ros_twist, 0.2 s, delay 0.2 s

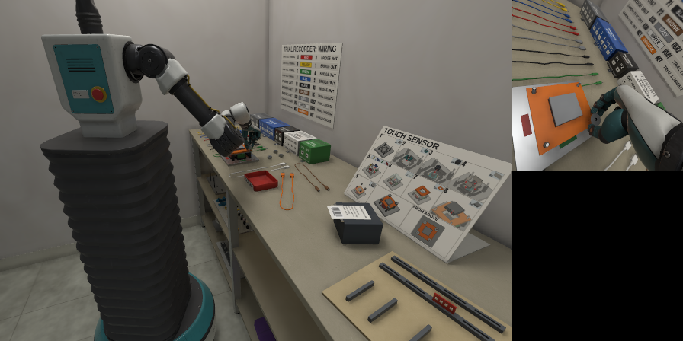R 415 -439 82, 0 0 -100, 92 -40 0, 20, tips 15 26 125, 24 60 126, 6 63 126, -10 41 66, -21 40 59. Base. Camera -902 -565 534, 91 6 -41, 7 -100 -1

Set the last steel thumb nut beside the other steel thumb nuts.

twist: {linear: {x: 0.000, y: 0.000, z: 0.000}, angular: {x: 0.00, y: 0.00, z: 0.00}}
gripper: {position: 0.003}
thumb: {thumb_x: 0.000, thumb_y: 0.030, thumb_z: -0.010}
index: {index_x: -0.004, index_y: -0.009, index_z: -0.004}
middle: {middle_x: 0.000, middle_y: -0.009, middle_z: -0.005}
ring: {ring_x: 0.000, ring_y: 0.000, ring_z: -0.016}
little: {little_x: 0.001, little_y: 0.000, little_z: -0.012}
cmd_vel: {linear: {x: 0.000, y: 0.000}, angular: {z: 0.00}}
